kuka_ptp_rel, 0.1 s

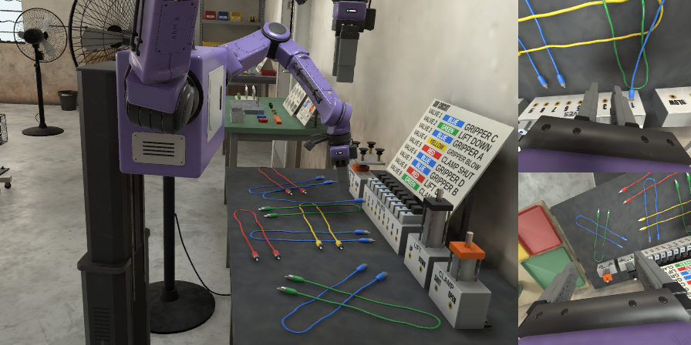R joints 170 32 42 105 4 -109 78, 391 -163 459, 0 0 -100, 0 100 0, 94. L joints 128 54 30 119 -79 -56 65, 469 264 101, 21 -3 -98, 15 99 0, 24. Torso joints 831. Base. Camera 305 -1079 541, -6 95 -30, 100 8 5

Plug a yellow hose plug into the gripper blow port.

R: PTP_REL {A1 -0.06, A2 -0.02, A3 0.00, A4 -0.03, A5 -0.03, A6 0.03, A7 -0.02}
L: PTP_REL {A1 0.44, A2 0.13, A3 0.10, A4 1.17, A5 -0.67, A6 0.08, A7 -0.09}
L: GRIP(23.3)
